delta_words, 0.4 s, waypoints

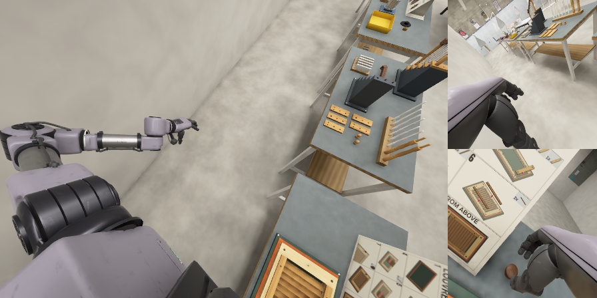R 524 905 -520, 0 100 0, 85 0 -52, 42, tips 15 18 124, 23 75 125, 5 75 125, -11 40 66, -27 37 59. L -188 695 384, 0 100 0, -67 0 -74, 96, tips 15 12 123, 26 -105 124, 5 -106 125, -16 -106 122, -40 -102 103. Base. Camera 954, 0 92 40, 100 0 0

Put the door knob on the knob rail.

R down 16 near 1 tipaway 0 close 1t500501500i500500500m500500500r500500499l500500500 L right 0
